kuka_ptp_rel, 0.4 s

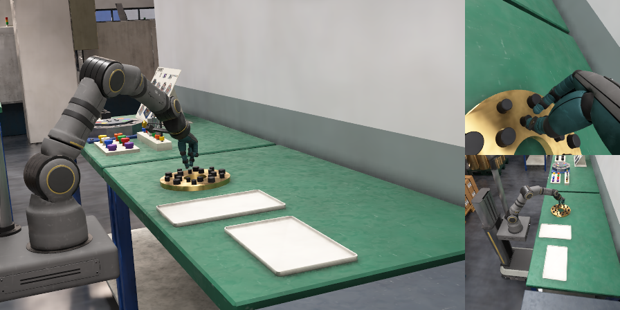R joints -15 30 27 92 -28 25 21, 496 334 46, 1 3 -100, 82 58 2, 3, tips 13 28 105, 14 49 106, 6 37 54. Torso joints 475. Base. Camera -62 -1412 441, 37 91 -20, 92 -38 -5

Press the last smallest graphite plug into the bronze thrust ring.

PTP_REL {A1 10.69, A2 -9.20, A3 7.12, A4 5.10, A5 9.06, A6 4.04, A7 -9.70}
GRIP(24.6)
SET_thumb({thumb_x 0.1, thumb_y -14.9, thumb_z -1.1})
SET_index({index_x -1.1, index_y 16.4, index_z -0.2})
SET_middle({middle_x 0.1, middle_y -1.0, middle_z 6.2})
